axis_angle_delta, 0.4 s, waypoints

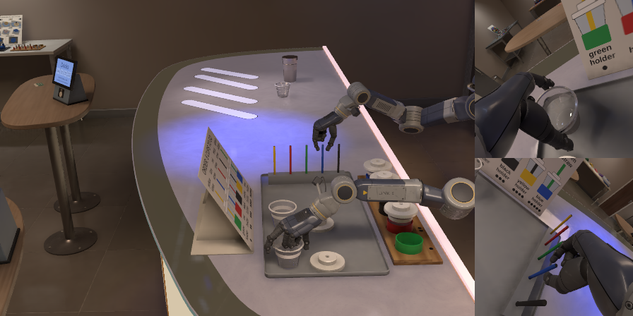R 631 -285 143, 8 0 -100, 100 2 8, 10, tips 15 29 124, 15 64 125, 6 43 74, -10 40 66, -21 39 60. L 806 268 63, 21 -10 -97, -94 -28 -17, 96, tips 15 12 123, 24 -106 124, 7 -107 125, -10 -40 66, -21 -39 60. Base. Camera 905 1629 917, 2 -92 -39, -100 -1 -4

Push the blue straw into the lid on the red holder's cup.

right position: 0.0 0.0 0.0; gripper: 0.4; thumb: 0.0 0.6 0.0; index: 0.0 -0.4 0.0; middle: 0.0 0.0 0.0; ring: 0.0 0.0 0.0; little: 0.0 0.0 0.0
left position: 0.0 0.0 0.0; gripper: 8.4; thumb: 0.0 -1.5 0.2; index: 0.0 1.2 0.1; middle: -0.1 0.9 0.0; ring: 0.0 0.0 0.0; little: 0.1 0.0 0.0
base: 0.0 0.0 0.0
